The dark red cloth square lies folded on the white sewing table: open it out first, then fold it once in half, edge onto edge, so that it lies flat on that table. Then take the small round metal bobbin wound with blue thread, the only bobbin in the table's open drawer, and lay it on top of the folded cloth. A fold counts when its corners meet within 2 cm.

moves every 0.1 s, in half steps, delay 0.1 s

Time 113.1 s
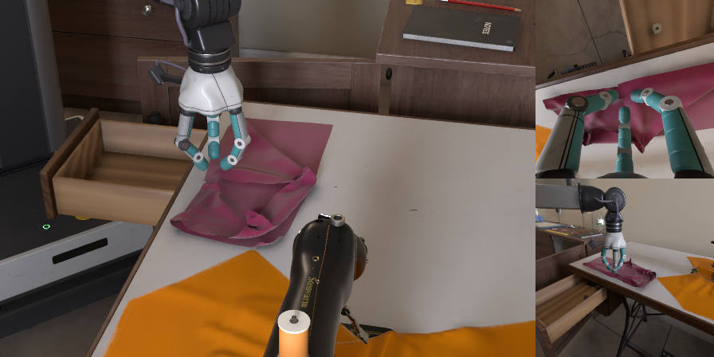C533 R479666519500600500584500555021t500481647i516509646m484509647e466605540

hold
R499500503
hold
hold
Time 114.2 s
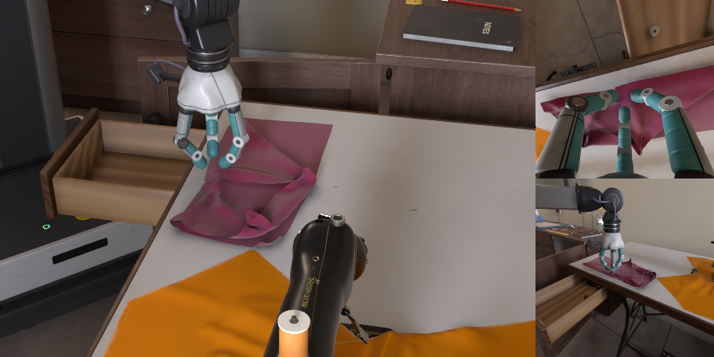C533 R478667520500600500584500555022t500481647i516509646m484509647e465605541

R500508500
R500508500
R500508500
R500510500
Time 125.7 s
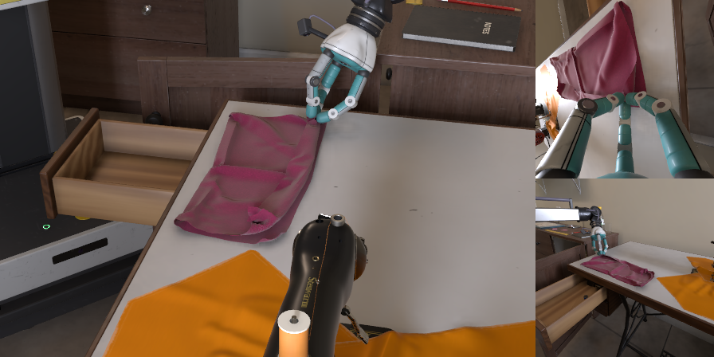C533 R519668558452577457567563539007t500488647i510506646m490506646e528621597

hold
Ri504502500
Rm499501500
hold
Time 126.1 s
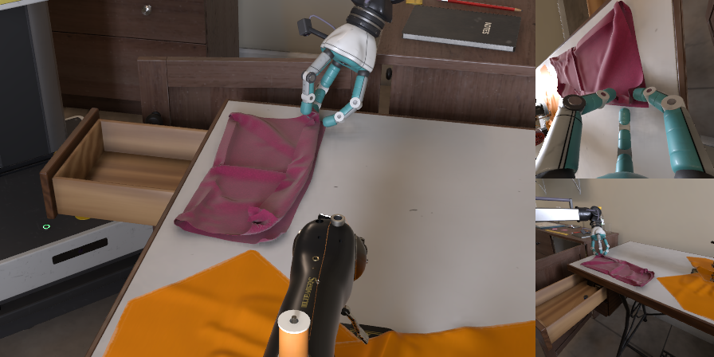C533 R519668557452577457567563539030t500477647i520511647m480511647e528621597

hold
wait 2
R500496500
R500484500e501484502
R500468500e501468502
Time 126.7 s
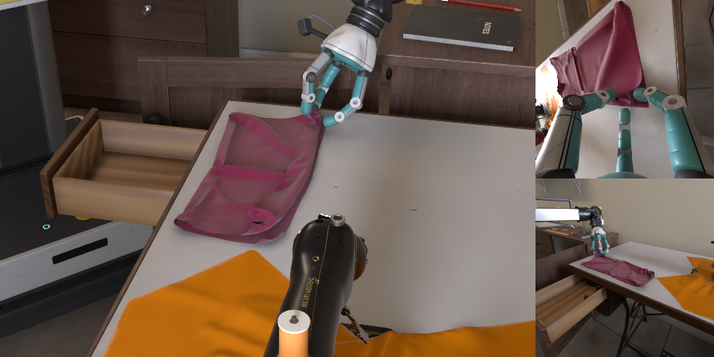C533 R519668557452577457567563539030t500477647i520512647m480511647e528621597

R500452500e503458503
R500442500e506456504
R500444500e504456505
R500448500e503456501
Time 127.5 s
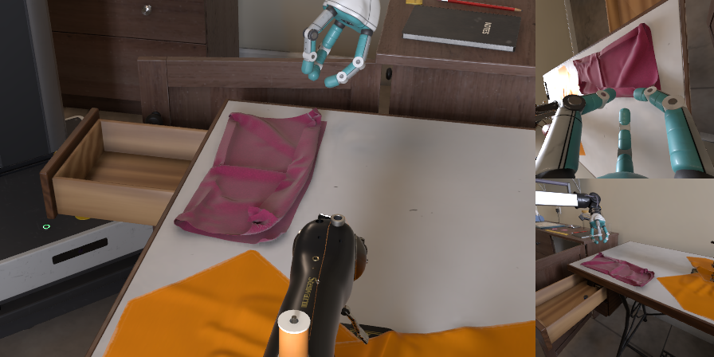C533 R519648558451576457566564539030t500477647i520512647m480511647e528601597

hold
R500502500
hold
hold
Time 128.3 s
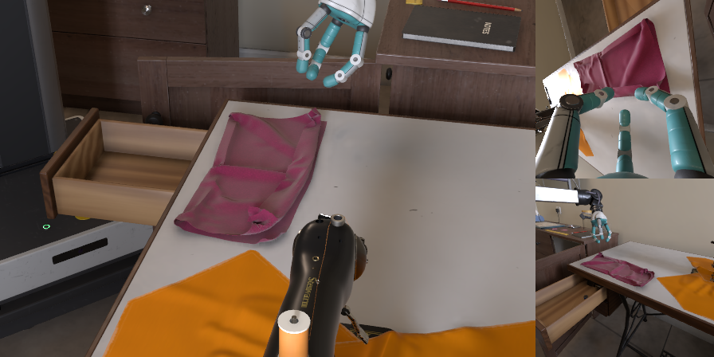C533 R517649552455579459574559533038t500473647i523513647m477514647e526600593

R472524412490538461500t500489500i510506500m490506500
R469524404491542458500t500489500i510506500m490506500
R470522400493544457500t500489500i510506500m490506500
R470520400496544458500t500489500i510506500m490506500
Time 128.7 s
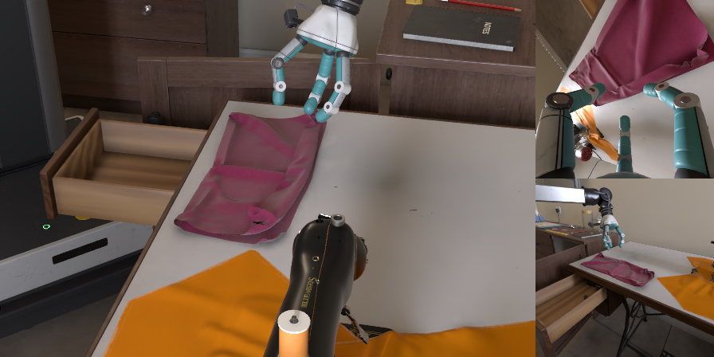C533 R511655530470589465595532500069t500457647i536521647m464521647e512600568

R470518400499546460500t500489500i510506500m490506500
R470516400499548461500t500492500i508504500m492504500
R470514400501548461500
R470512400504548462500
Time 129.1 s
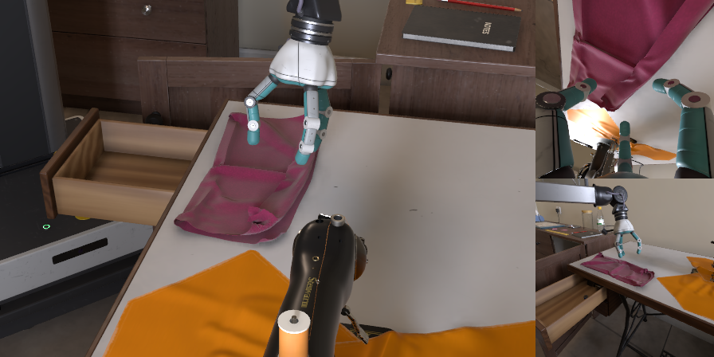C533 R505659509486595473594504465091t500446647i546527647m454527647e498600545

R470508406505546465500
R474506416507542469500
R481502437506532478500
R487500458505520485500
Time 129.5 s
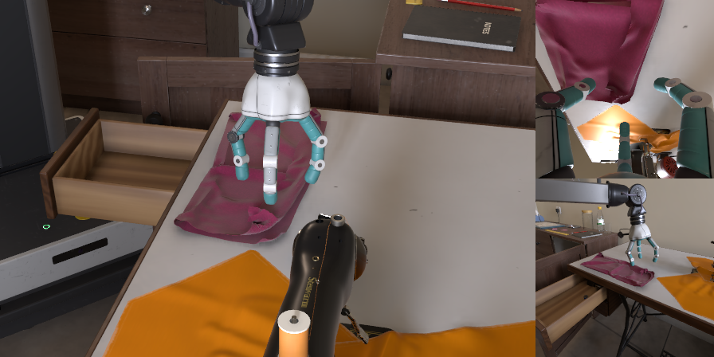C533 R500660491500598479577487438092t500446647i547527647m453527647e486600524

R494500481501510493500
R495500493
hold
hold
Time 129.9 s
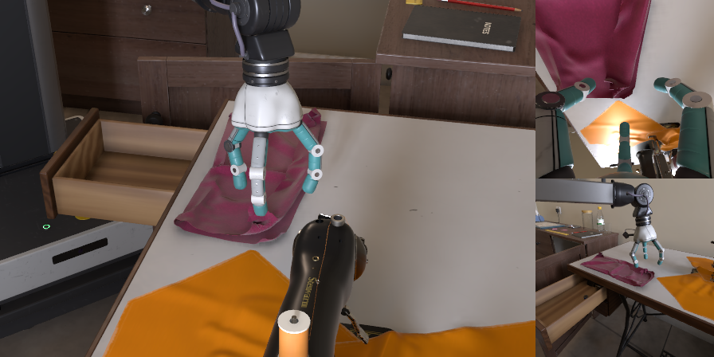C533 R499660489502598480574485435092t500446647i547527647m453527647e484600522

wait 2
R485500495502500504500
R468500491501502508500
R461500490501502508500
R467498492501500508500
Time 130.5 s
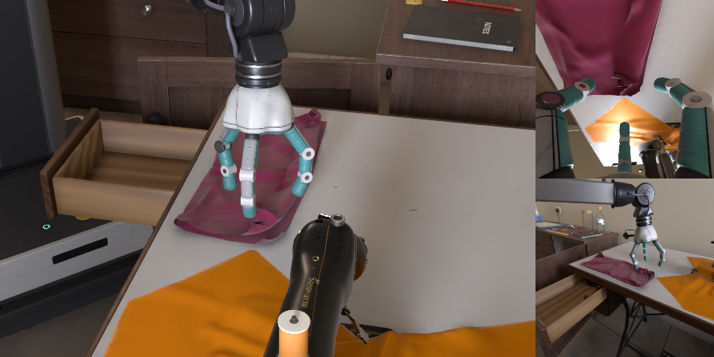C533 R494660487498598480574488434092t500446647i547527647m453527647e482600520

R481498495
R493500499
hold
hold
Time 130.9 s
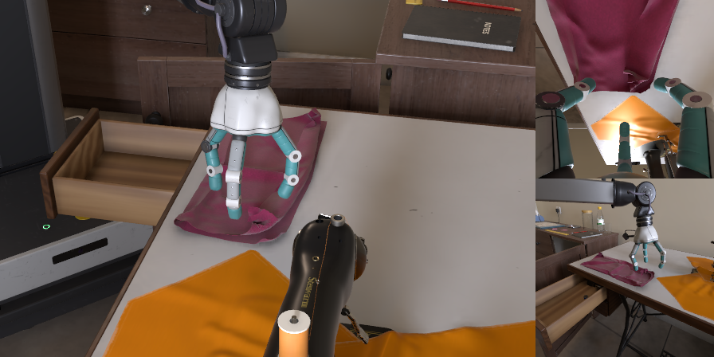C533 R491660487496598481575490434092t500446647i547527647m453527647e480600519

R500502500
R500510500e503512501
R500526500e503526501
R500538500e502538499
R500538500e502540499
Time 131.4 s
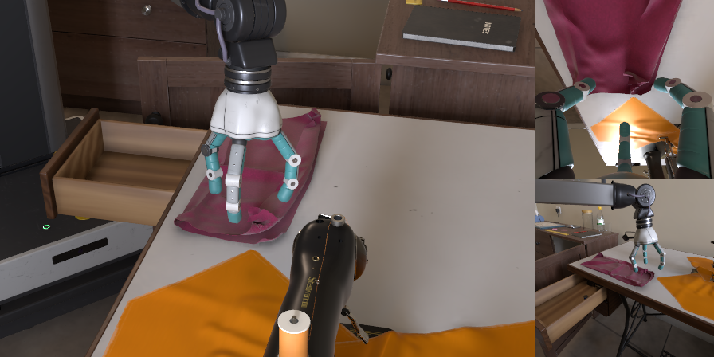C533 R491663487496598481575490434092t500446647i547527647m453527647e480602519

R500528500e502528499
hold
hold
hold
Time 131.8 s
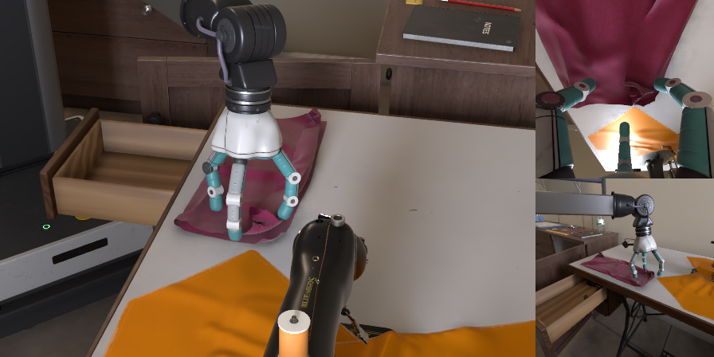C533 R491669487496598481575490434092t500446647i547527647m453527647e480609519

hold
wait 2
R500502500
R500504500
R499506498
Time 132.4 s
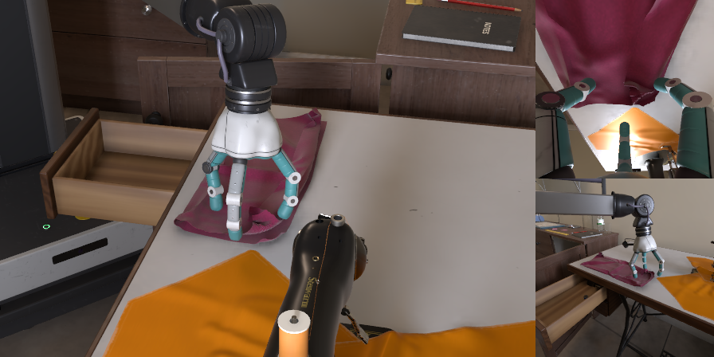C533 R491669487496598481575490434092t500446647i547527647m453527647e480609519

R499508498
R500508500
R500508500
R500508500
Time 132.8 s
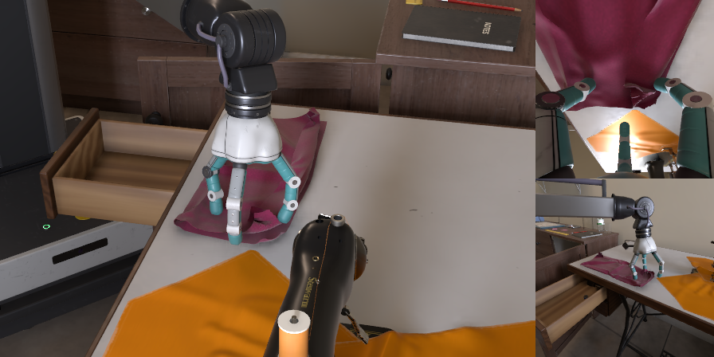C533 R491671487496598481575490434092t500446647i547527647m453527647e480610519

R500508500
R502500499t500499500e500498500
Rt500498500
Rt500498500
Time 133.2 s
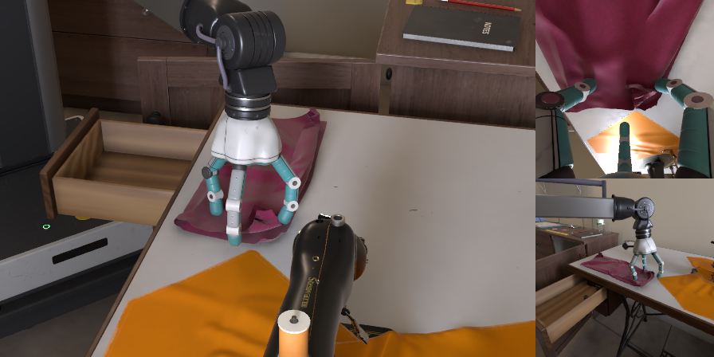C533 R491671487496598482575491434092t500446647i547528646m453527647e480610519

R500500500t500499500i500499500
Rt500499500
R497500499t500495500i504501500m497502499
R492500497498500501500t500491500i508503500m494504499
R488500496t500486500i512506500m492505500
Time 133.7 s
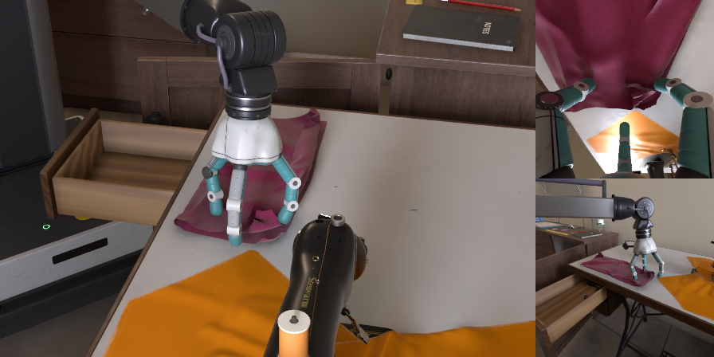C533 R491671486496598481575490434096t500444646i548528646m452528647e480611519

R486500497498500501500t500483499i515508499m490506500
R486500497t500482498i518509499m490506500
R488500496496500502500t500482497i519510498m490506500
R490500496t500485497i518509497m492505500
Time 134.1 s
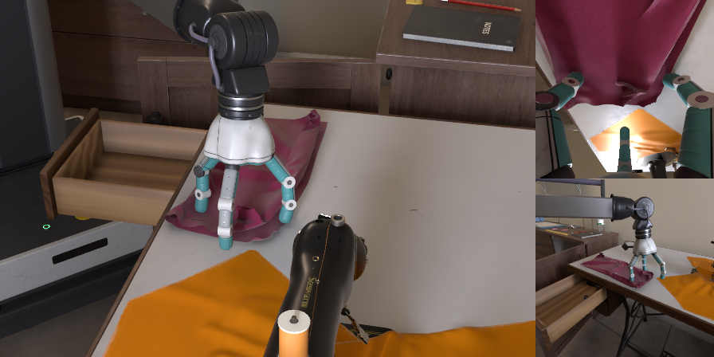C533 R488671486496598480574490434130t500424646i563536647m440535647e477611519

R490500496t500491498i512506497m495503500
R490498496498500501500t500499500i497499501
Rt500508503i491496503
Rt500509503i491496502
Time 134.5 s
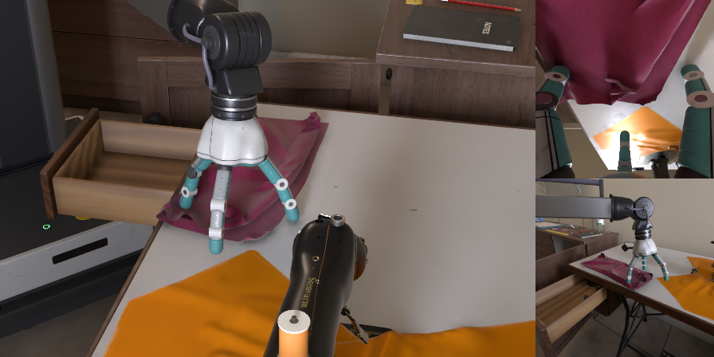C533 R486671485495598479575489434142t500413644i574542645m433539647e476611519

Rt500508502i495498501
R500500500t500506502i497498501
Rt500505502
Ri495497502m503498501
Rt500506502i492495503m507496502
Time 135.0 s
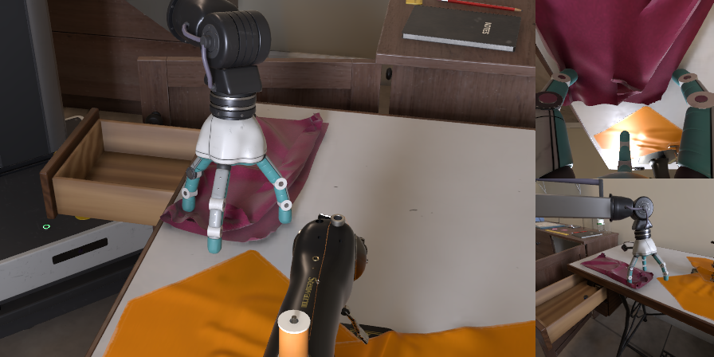C533 R486670485495598479575490434140t500421646i568540646m434539647e476611519

R499494498
R499480498e497480503
R499464498m501499500e500464504
R501452502t500496499i505503498m494504498e500458504
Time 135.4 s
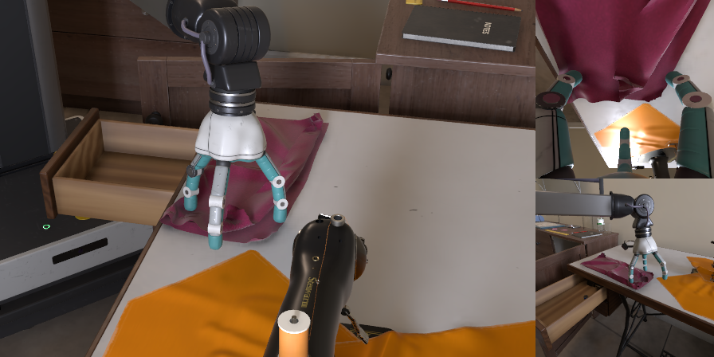C533 R486667485495598479575489434126t500427648i561535649m440535649e476606519

R500452500m493504498e502456504
R500514500e498492490
Re498532496
hold
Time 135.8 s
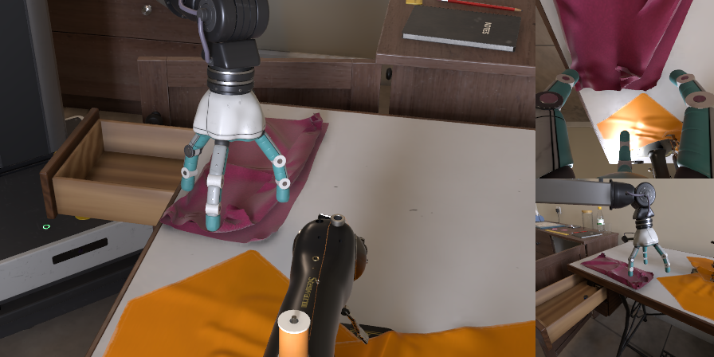C533 R485663485496598480575490434138t500422647i566538647m433539647e476602518

hold
hold
R499498498
R500486500e499486498
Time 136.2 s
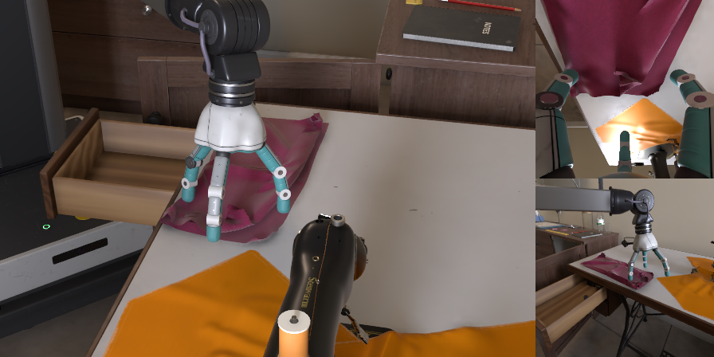C533 R486666485495598479575489434139t500422647i566539647m433539647e476606519

R500470500e500470500
R500460500e500460500
R500466500e500466500
R500482500e500482500
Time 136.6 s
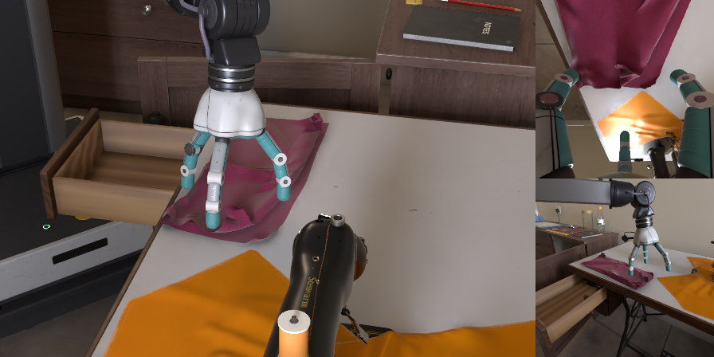C533 R486659485495598479575489434139t500422647i566539647m433539647e476599519

hold
hold
hold
hold
R506500515t500503500i498499500m502499500
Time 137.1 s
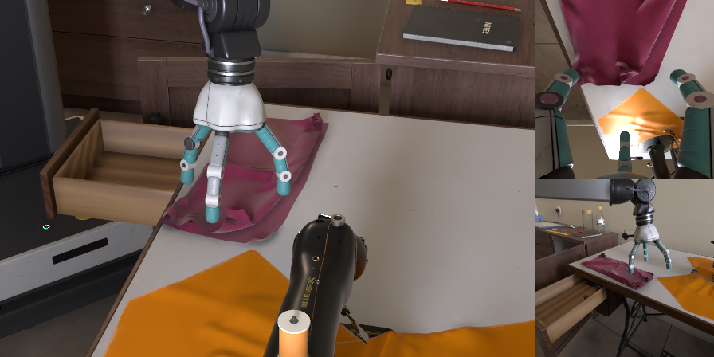C533 R486658485495598479575489434139t500422647i566539647m433539647e476598519

R513500536t500507500i495497500m505497500
R522498558t500509500i493496500m508495500
R528500573t500510500i492495500m509495500
R536500587502500499500t500508500i491495500m509495500
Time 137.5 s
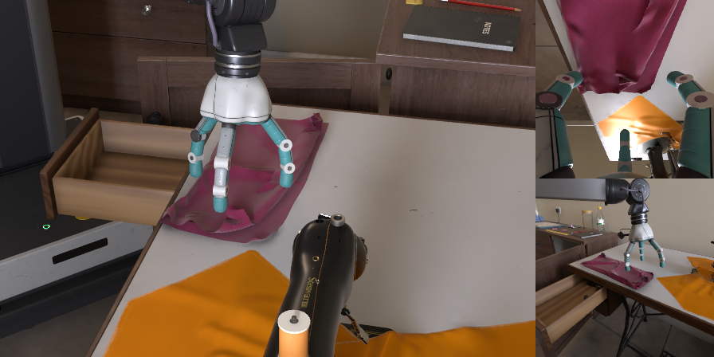C533 R488658492495598479575489434126t500429647i561536647m438536647e478598526

R536500593t500506500i491494500m509495500
R537500595t500505500i491494500m509494500
R537500595t500505500i491495500m509494500
R539502594502500499500t500506500i496498500m504498500
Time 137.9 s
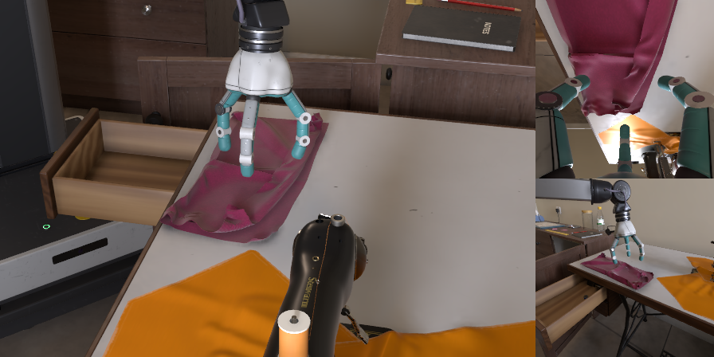C533 R497658514496598479575489434101t500439647i549528647m451528647e486598549

R537502595t500508500i496498500m504498500
R534500588t500498500i499499500m502499500
R532500578503500501500t500500499i493496500m507496500
R524500557t500499500i499500500m501500500
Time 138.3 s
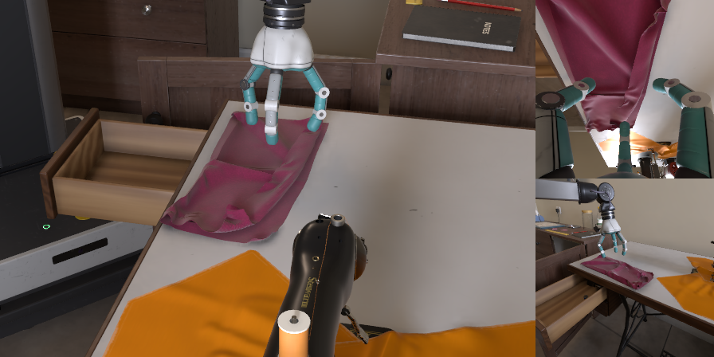C533 R504658532496598480575489434090t500445647i545526647m455526647e490598562

R516500539t500504500
R506500521t500501500i500500499m499500500
Rt500505499i495497499m505497499
Rt500501500i501500500m499500500
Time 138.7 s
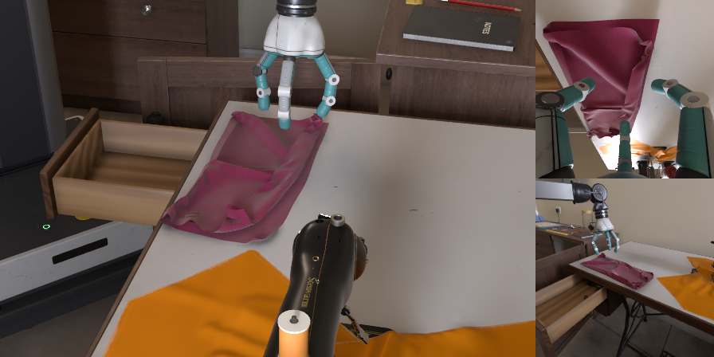C533 R508659541495598481574490434087t500445647i543525647m457525647e493598570

Ri502501500m499501500
R499500498t500501500m497502500
R495498487t500502500
R490498471
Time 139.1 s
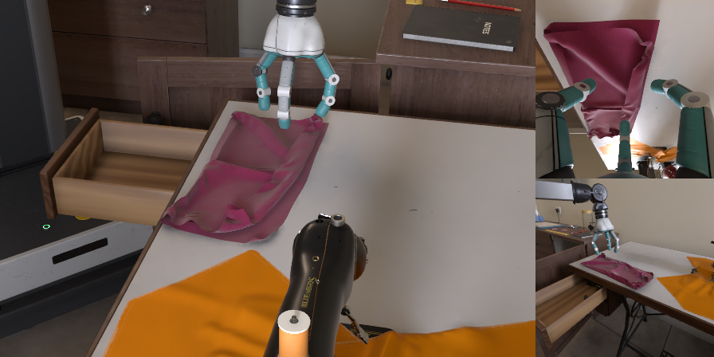C533 R508659541495598481575491434086t500447647i544525646m457525647e493598569

R483500453498500501500
R478500440
R475500434
R476498436498500501500
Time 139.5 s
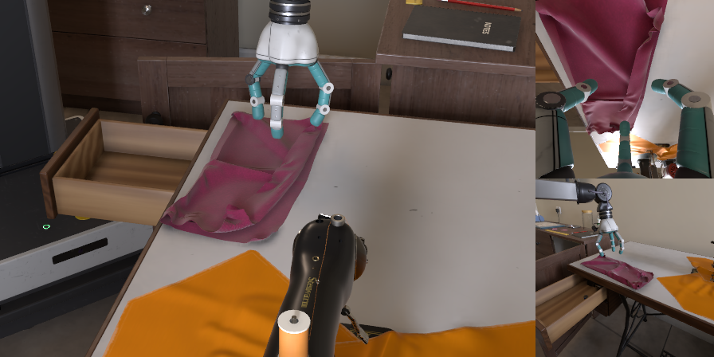C533 R504658532495598480575490434086t500449647i544525646m456526646e491598562

R482500451
R488500466
R495500483
hold
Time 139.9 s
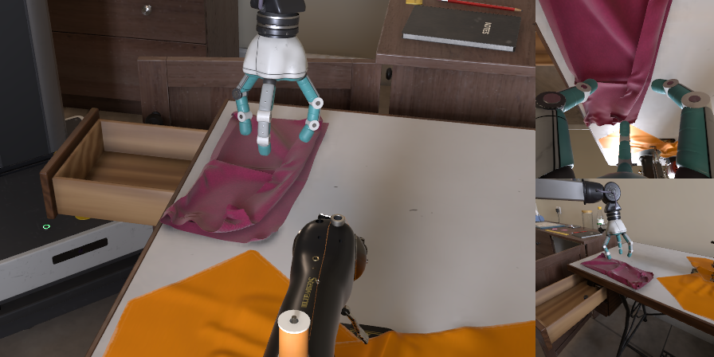C533 R500658520495598479575490434086t500449647i544525646m456526646e488598552

hold
hold
R500510500e499510503
R500526500e499526503
R500542500e498538501
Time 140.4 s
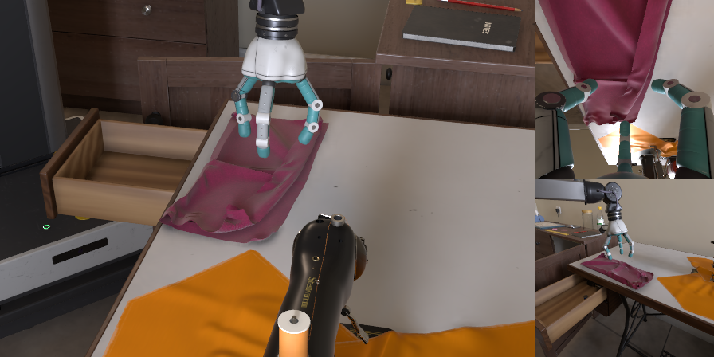C533 R500659520495598479575490434086t500449647i544525646m456526646e488599552

R500544500e498544501
R500538500e499538503
R500522500e499522503
hold
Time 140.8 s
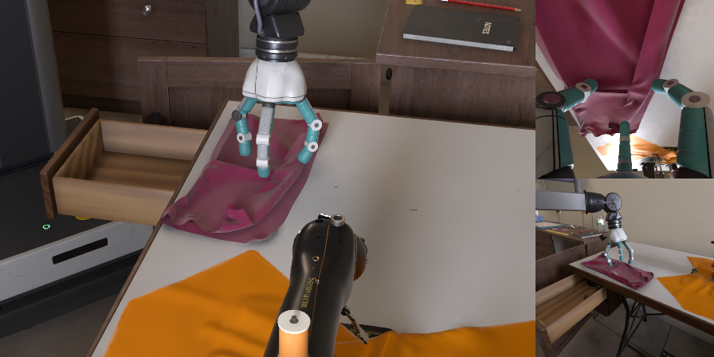C533 R500668520495598479575490434086t500449647i544525646m456526646e488609552

hold
hold
hold
hold
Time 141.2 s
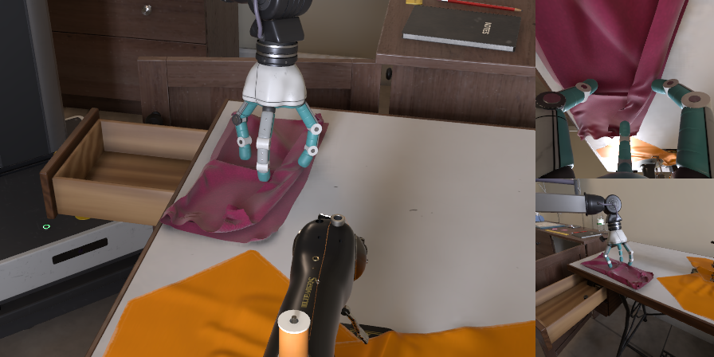C533 R500669520495598479575490434086t500449647i544525646m456526646e488608552

hold
R500502500
R500506500
R500508500
R500508500
R500506500
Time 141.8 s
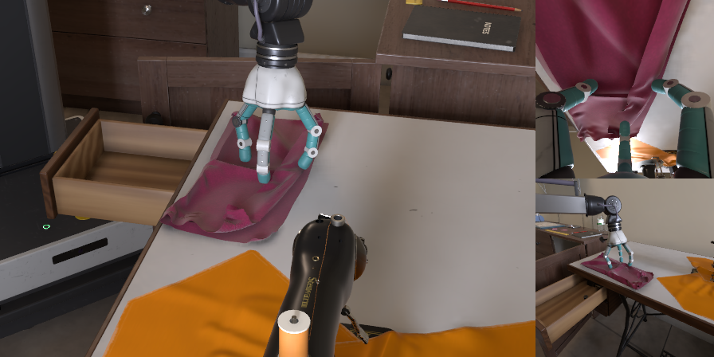C533 R500670520495598479575490434086t500449647i544525646m456526646e488610552

R500508500
R500508500
R500508500
R502500499e500498500
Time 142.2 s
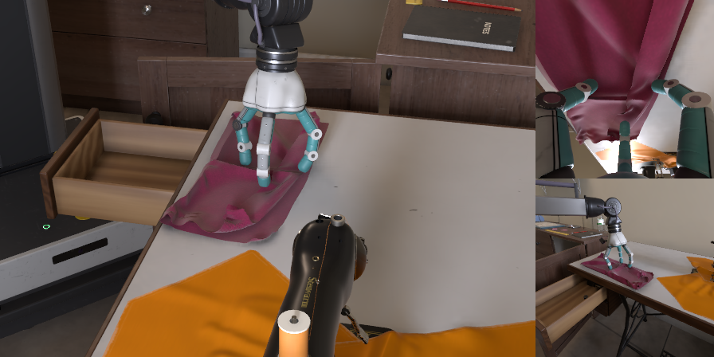C533 R500671520495598479575490434086t500449646i543526646m456526646e488611552

R501498497
R501498497i502498501
Ri502499501
Ri502499501
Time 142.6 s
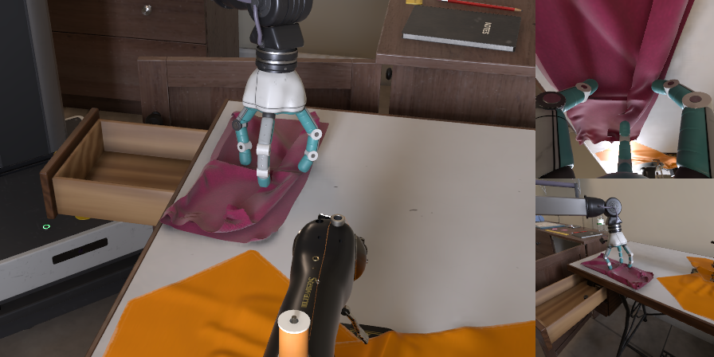C533 R500671520495598480575490434086t500449647i543525646m456526646e488611552

R497500499t500497500i504501501m497501500
R490500497498500501500t500492500i509503501m494503500
R485500495t500487500i513506501m492505500
R485500495496500502500t500483499i516508500m491506500
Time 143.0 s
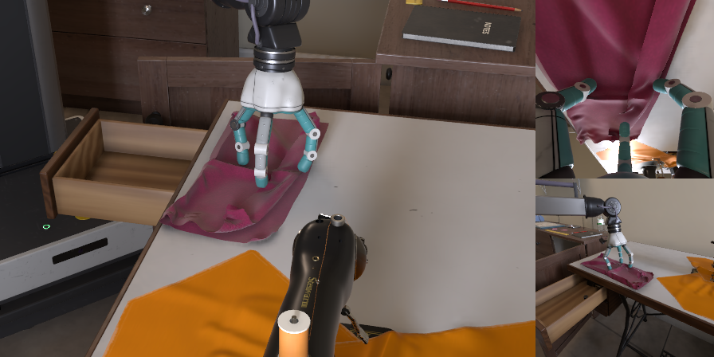C533 R499671520495598479574489434096t500444647i548528647m451528647e486611552

R488500496t500484499i516507499m493504500
R492500497t500486499i515507499
R497502497t500491499i514506499
Ri513506498
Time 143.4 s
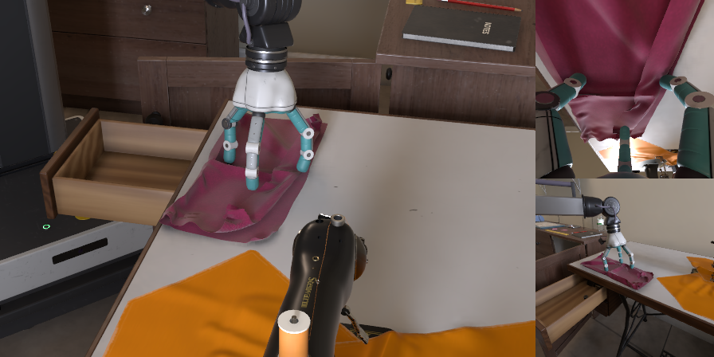C533 R496670519496598478574489434116t500430646i555532647m445532647e484611552

Rt500500499
Rt500502500
Rt500503500i510503498
Rt500507501i500499500m504498500
Rt500510502i494496501m507496501
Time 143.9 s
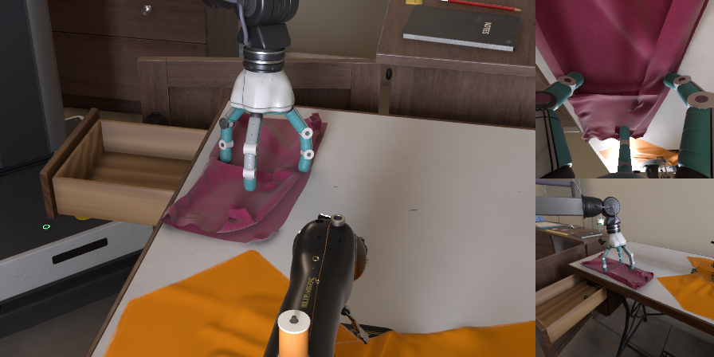C533 R496671519496598479574489434118t500430645i558534647m445532647e483611551

hold
R504500498t500508501i494495501
Rt500506501i496496501m501499500
R501500497i498496501m499500500
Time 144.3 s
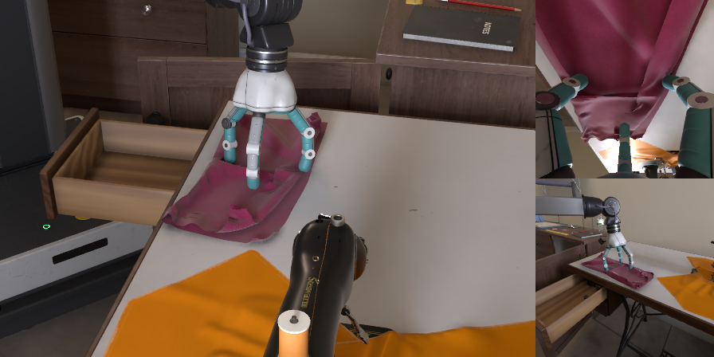C533 R497671520495598479575489434107t500437647i555534646m451528648e484611552

hold
Rm499501499
Rt500502500
Ri498497500
R501498497
R499488498t500502500e502488504
R499472498e502472504
